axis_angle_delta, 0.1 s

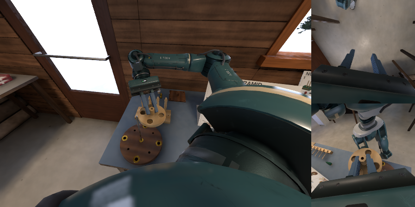R 287 -221 270, -76 31 -57, 39 92 -1, 19. L 328 469 285, 0 0 -100, -20 98 0, 50. Base. Head -43 43. Camera 90 -56 548, 53 -49 -69, -68 -73 0

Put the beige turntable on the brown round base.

right position: 3.4 2.7 2.2; rotation: 0.50 -0.63 0.59 0.6; gripper: 1.1
left position: 0.0 0.0 0.0
